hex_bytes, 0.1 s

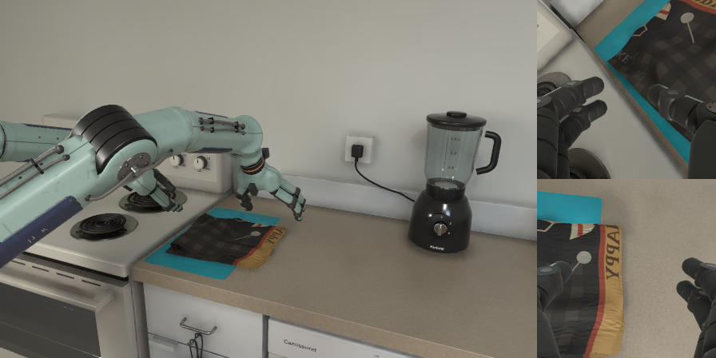R 18 444 1071, 28 82 50, 91 -8 -40, 129, tips 0 -77 177, 15 75 178, -15 75 178. L -270 440 1123, 45 68 59, 54 32 -78, 50, tips 0 37 176, 15 -35 178, -15 -36 178. Camera 569, 0 32 95, 100 -1 0

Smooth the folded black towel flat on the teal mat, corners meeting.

7B481986E7CA81E80F26E8008008008008008008008008008387C18D18138207EAAD0800800800800800800800800800
